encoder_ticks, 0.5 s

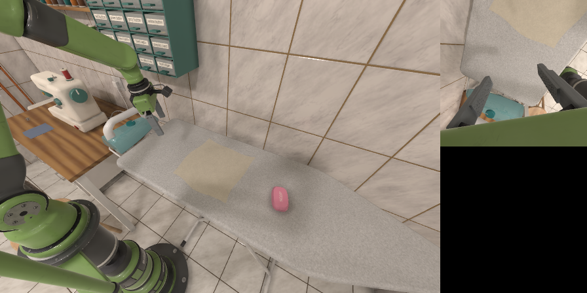R joints -3 16 108 -21 54 43, 397 1 1028, 17 -7 -98, -77 -64 -9, 92. Camera 71 -440 1390, 63 35 -70, 49 -87 0
2016,2234,3277,1813,2662,2540,92

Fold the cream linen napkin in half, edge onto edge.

2186,2316,3212,1838,2698,2577,99
